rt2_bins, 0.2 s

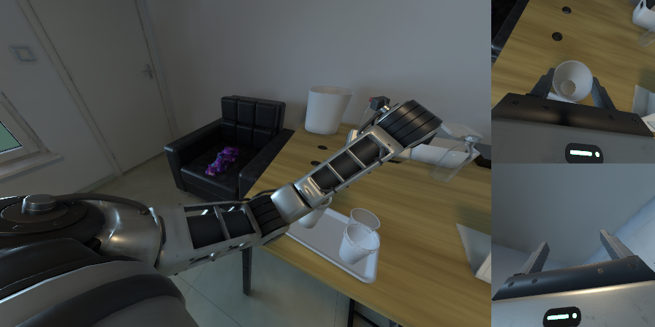R 84 -425 835, 23 -2 97, -50 -86 10, 97. L 607 40 227, 70 16 -69, 22 -97 1, 66. Base. Head 38 35. Camera 110 54 471, 65 50 -57, 62 -79 0

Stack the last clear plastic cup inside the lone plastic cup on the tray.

0 128 128 128 128 128 128 30 106 104 127 128 127 121 104 128 128 128 128 128
